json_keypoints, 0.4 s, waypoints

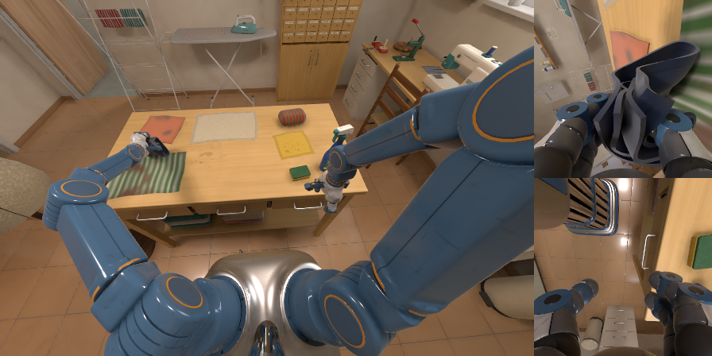R 328 -231 1052, 0 0 -100, 100 0 0, 56, tips 0 -40 116, 15 39 118, -15 39 118. L 717 533 1000, 88 20 -43, -45 10 -89, 9, tips 0 17 114, 15 -14 116, -16 -15 116. Camera 51 -5 1613, 56 -4 -83, -7 -100 0
{"right": {"points": [328.1, -231.3, 1171.6, 290.0, -231.2, 1051.6, 366.4, -231.0, 1051.7], "thumb": [0.0, -40.2, 116.2], "index": [15.3, 38.7, 117.5], "middle": [-15.3, 38.8, 117.6]}, "left": {"points": [611.2, 509.3, 1051.1, 710.3, 534.8, 986.8, 723.6, 531.9, 1012.8], "thumb": [0.0, 17.1, 113.6], "index": [14.9, -14.5, 116.0], "middle": [-15.8, -15.3, 116.2]}}

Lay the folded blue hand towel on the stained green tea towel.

{"right": {"points": [328.3, -231.3, 1171.6, 290.3, -231.2, 1051.5, 366.5, -231.0, 1051.6], "thumb": [0.0, -39.6, 116.1], "index": [15.3, 38.8, 117.5], "middle": [-15.3, 38.9, 117.6]}, "left": {"points": [492.7, 506.5, 997.8, 588.3, 525.7, 927.2, 599.0, 523.4, 943.9], "thumb": [0.0, 12.1, 110.9], "index": [15.1, -9.2, 113.5], "middle": [-15.5, -9.5, 113.1]}}
